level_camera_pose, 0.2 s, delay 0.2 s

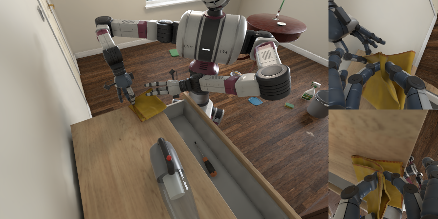R -169 590 620, 26 92 -30, -61 40 68, 0, tips 0 -12 146, 23 77 145, 0 6 148, -23 84 143. L -54 577 672, -93 35 9, 33 74 59, 0, tips 0 11 146, 23 -78 145, 0 -6 148, -23 -77 145. Camera 826, 0 73 69, 100 0 0
R458648405526592470439540568000t500500500i500500500m500500500r500500500 L487644418407535509533574559000t500500500i500500500m500500500r500500500

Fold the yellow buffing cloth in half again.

R454654406526592470439539568000t500517492m500473485r500505497 L480648422406534501532586540000t500483492m500525487r500501500
